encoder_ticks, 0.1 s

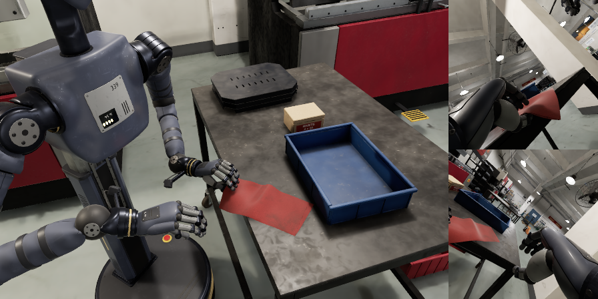R joints 5 55 -30 136 -151 30 -161, 437 -109 995, 44 38 -82, 58 57 57, 36, tips 15 21 125, 21 72 125, 4 72 125, -12 73 121, -27 75 109. L joints -30 27 -35 114 -111 -49 117, 370 158 864, 85 3 -52, -52 -1 -85, 16, tips 16 -28 124, 21 -60 126, 4 -60 125, -13 -60 122, -28 -67 110. Torso joints 747. Camera 810 -461 1616, -46 64 -61, 84 54 -8
2108,2676,1704,3593,334,2388,221,36,15,21,125,21,72,125,4,72,125,-12,73,121,-27,75,109,1702,2351,1651,3342,784,1493,3376,16,16,-28,124,21,-60,126,4,-60,125,-13,-60,122,-28,-67,110,747

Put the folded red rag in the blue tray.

2108,2676,1704,3593,334,2388,221,36,15,21,124,21,72,125,4,73,125,-13,73,121,-27,75,109,1699,2353,1651,3345,784,1492,3376,8,15,-32,124,21,-54,126,4,-55,125,-13,-55,122,-27,-61,110,747
